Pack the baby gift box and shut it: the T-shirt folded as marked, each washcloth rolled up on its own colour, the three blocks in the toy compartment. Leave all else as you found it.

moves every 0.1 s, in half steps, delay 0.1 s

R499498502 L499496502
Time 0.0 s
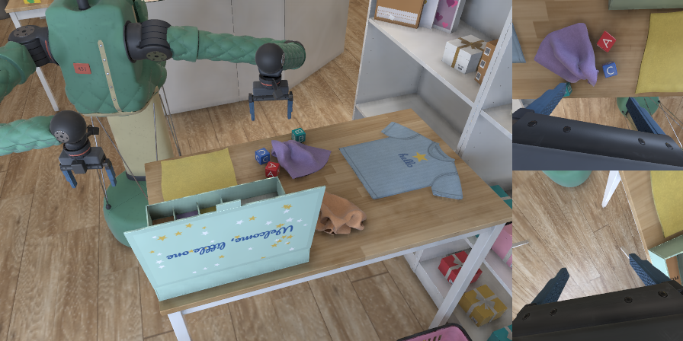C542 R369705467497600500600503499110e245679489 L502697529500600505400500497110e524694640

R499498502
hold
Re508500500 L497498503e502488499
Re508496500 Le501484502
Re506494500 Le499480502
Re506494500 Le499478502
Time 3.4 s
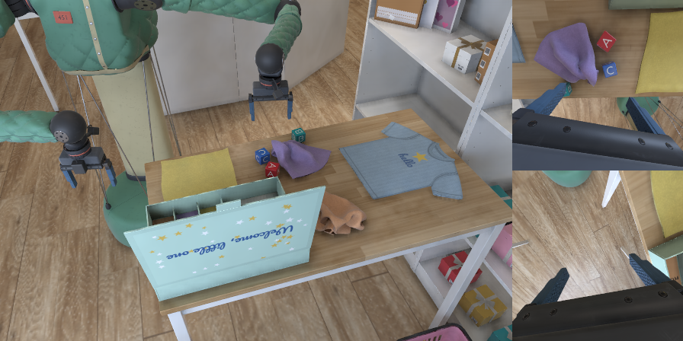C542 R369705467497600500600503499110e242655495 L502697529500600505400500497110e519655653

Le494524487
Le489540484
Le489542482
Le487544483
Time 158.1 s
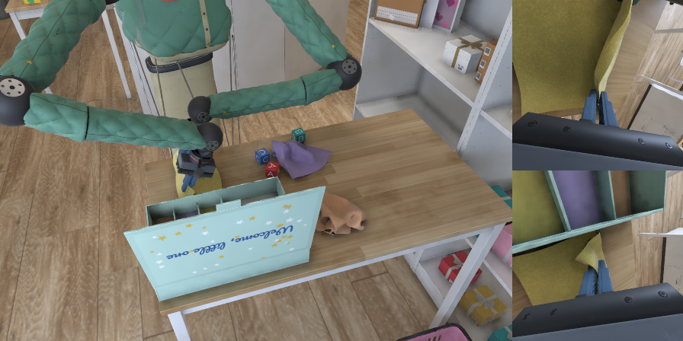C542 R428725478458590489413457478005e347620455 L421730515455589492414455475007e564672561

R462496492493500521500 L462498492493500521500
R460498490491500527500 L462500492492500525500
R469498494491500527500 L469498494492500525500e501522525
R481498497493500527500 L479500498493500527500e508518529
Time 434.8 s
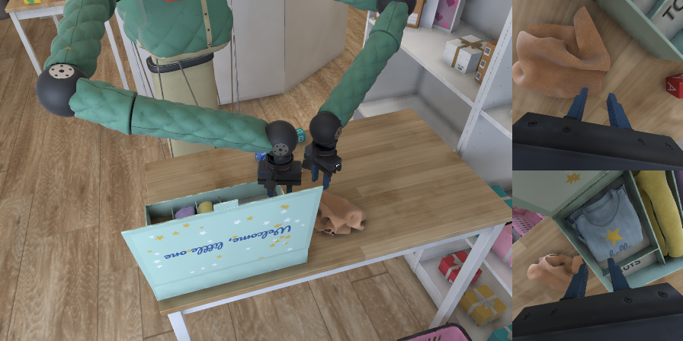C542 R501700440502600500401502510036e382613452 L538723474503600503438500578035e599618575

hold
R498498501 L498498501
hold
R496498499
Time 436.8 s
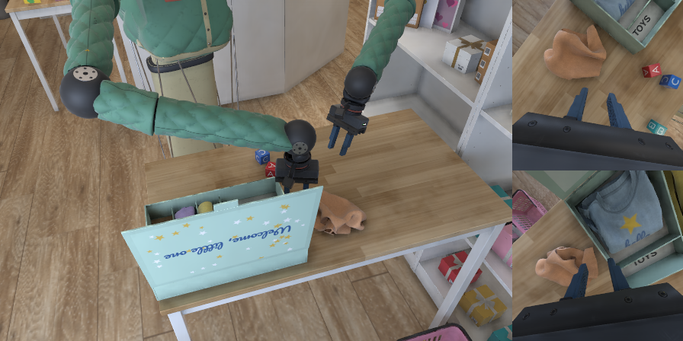C542 R513704445502600500401502513036e394616454 L551698486477595479434500575035e613612612

R515524508500502500500 L519458524484496517500
R514528504 L519460524484496517500
R512530507500502500496 L519460524484494517500
R512536507 L520458526485494519500
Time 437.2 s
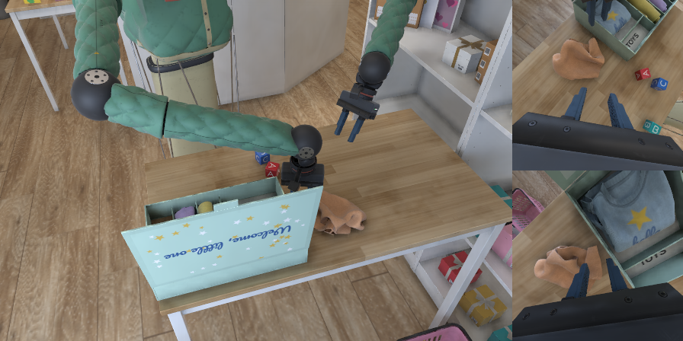C542 R517709446502600500401502515032e398619456 L555690491466588467431500573039e615611628

R510538506499502498500 L520460528483496519504
R508542506499504498500 L520462528482496517500e499494550
R505540505 L520464526483496515500e498496546
R503524503 L511476516491498511500
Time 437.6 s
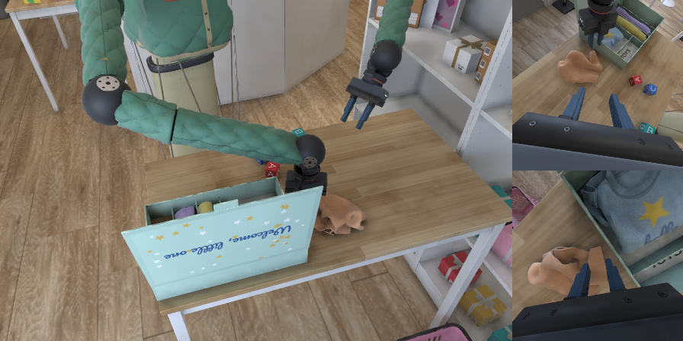C542 R520718448502600500401502517028e402625458 L560682496456578455429500570043e615609643

L502490506
L496496499500500500500
hold
hold
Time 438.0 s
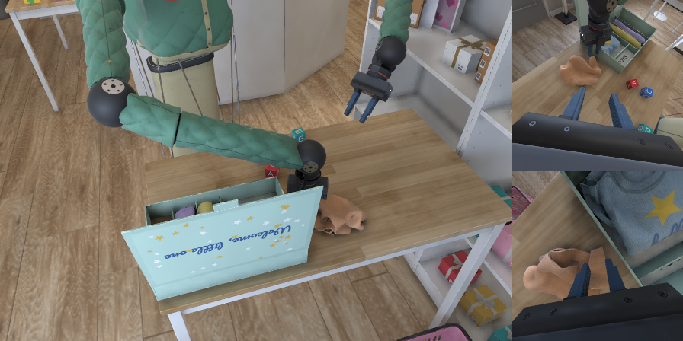C542 R521722448502600500402502517028e403627459 L562679498453574452428499569043e615609648

hold
hold
L497496503
R496496501 L495496504
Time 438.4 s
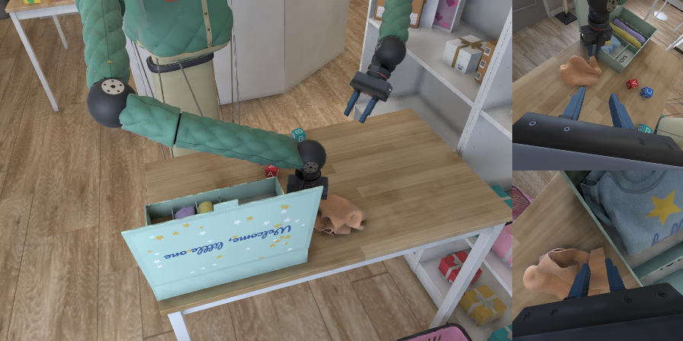C542 R521722448502600500402502517028e403627459 L562679498453574452428499569043e615609648

L494496502
R496496501
hold
hold
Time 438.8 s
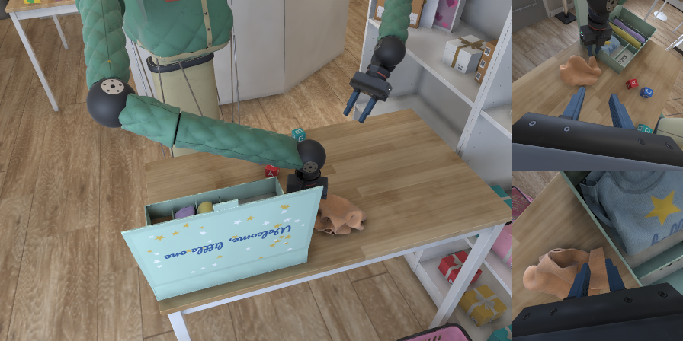C542 R520721448502600500402502517028e403627458 L562679498453574452428499569043e615609648

R493512506499496498500
R490528509498492494497
R490534509498490492507
R493526506498492492500
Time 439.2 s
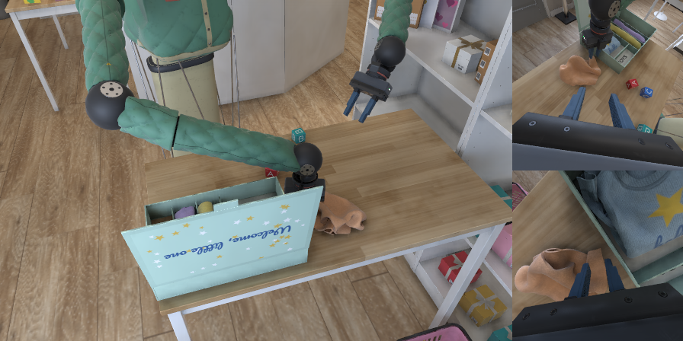C542 R519726449505600500401505513025e402629459 L562679498453574452428499569043e615609648

R495524505
R495524504499498498500
R497522503
R498516501
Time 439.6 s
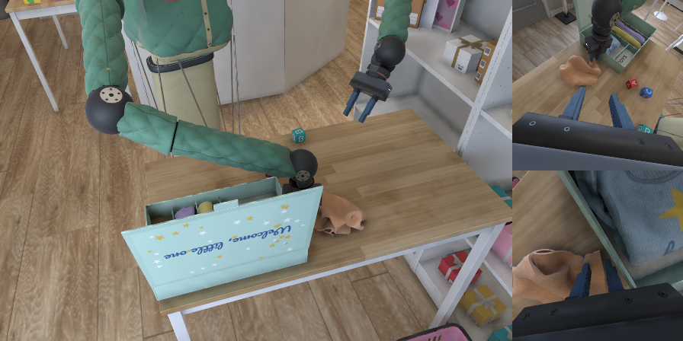C542 R519732449508600499401508510025e400632459 L562679498453574452428499569043e615609648

R498508501
hold
hold
hold
R502504499501500502489
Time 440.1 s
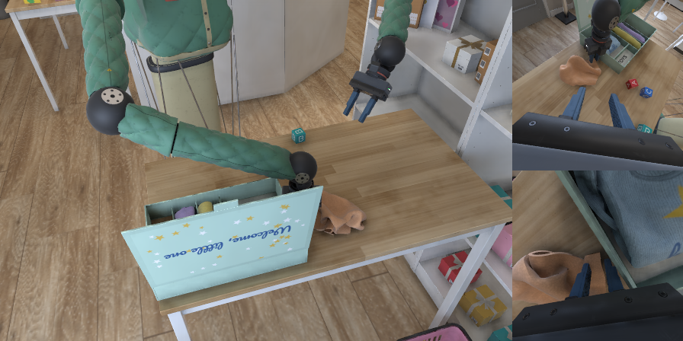C542 R519733449508600499401508510025e400634460 L562679498453574452428499569043e615609648

R506506500501500502482
R508506500
R508506500500500500492
R502506501500500500495
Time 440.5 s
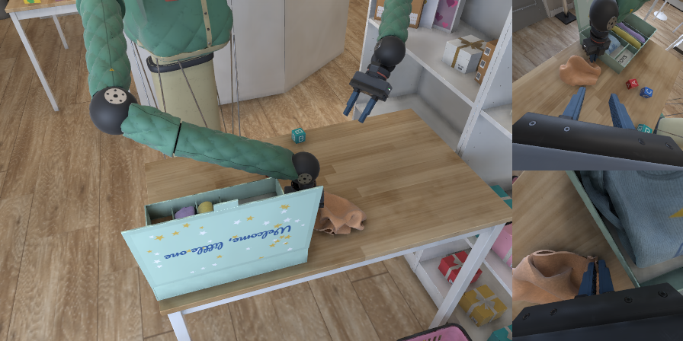C542 R521734449508600499401508510005e403634460 L562679498453574452428499569043e615609648

R501506502e525506508
hold
hold
hold
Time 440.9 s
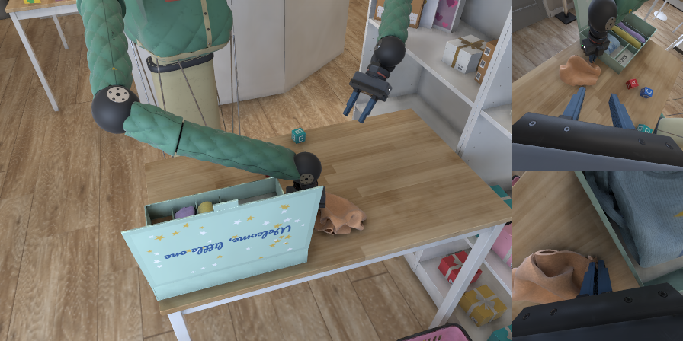C542 R521734449508600499401508510003e404633460 L562679498453574452428499569043e615609648

hold
hold
R499490502501502502500
R501476504501504504500
R504466505501506504500
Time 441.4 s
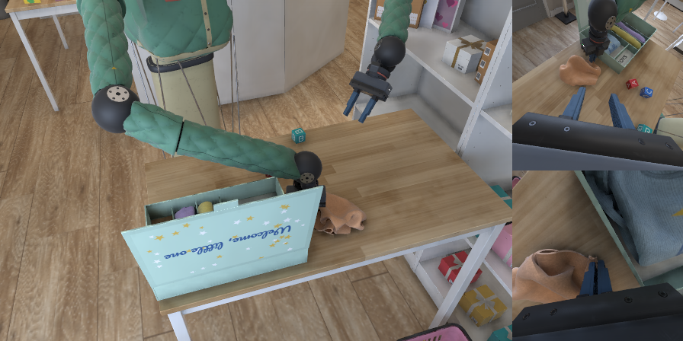C542 R522732449507600500401507511003e404633460 L562679498453574452428499569043e615609648

R502460506501506504500
R502458506501504504500
R504458505501504504500
R503460503499504504500
